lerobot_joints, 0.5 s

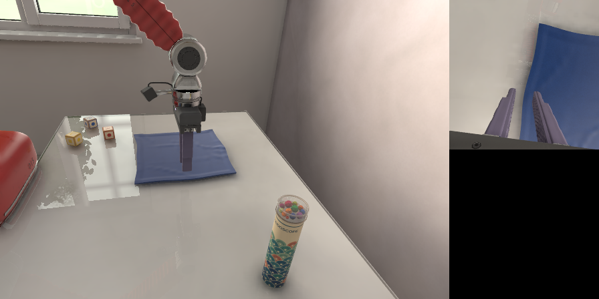R joints 0 31 105 0 44 -2, 565 2 63, -1 0 -100, -3 100 0, 30. Camera 493 -580 455, 25 82 -51, 97 -25 7
{"j1.pos": -0.3, "j2.pos": 31.2, "j3.pos": 105.0, "j4.pos": -0.1, "j5.pos": 44.3, "j6.pos": -1.6, "grip.pos": 24}

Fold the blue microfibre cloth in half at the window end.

{"j1.pos": -1.1, "j2.pos": 33.4, "j3.pos": 104.5, "j4.pos": 0.3, "j5.pos": 42.2, "j6.pos": -1.1, "grip.pos": 24}
